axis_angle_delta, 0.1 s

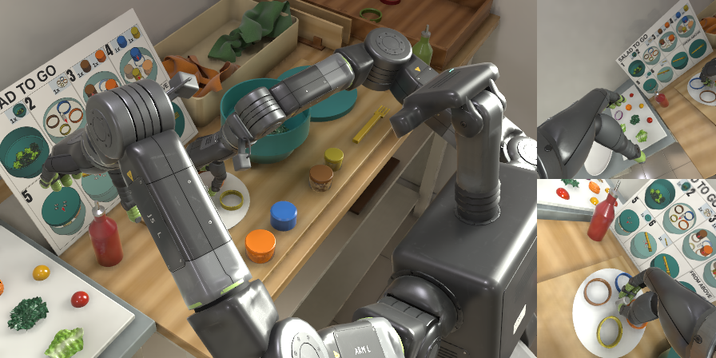R 557 112 45, 0 0 -100, 86 51 0, 8, tips 15 35 124, 24 58 125, 6 58 125, -9 39 60, -21 39 54. L 470 399 334, 0 0 -100, -100 0 0, 96, tips 15 12 123, 21 -106 124, 4 -106 125, -13 -107 122, -28 -104 102. Base. Camera -46 742 962, 41 -57 -71, -80 -60 2

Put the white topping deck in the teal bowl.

right position: 0.0 0.0 1.0; gripper: 0.0; thumb: 0.1 0.8 -0.3; index: -0.1 -0.6 -0.2; middle: 0.0 -0.4 -0.2; ring: 0.0 0.1 -0.2; little: 0.0 0.1 -0.2
left position: 0.0 0.0 0.0
base: 0.0 0.0 0.0
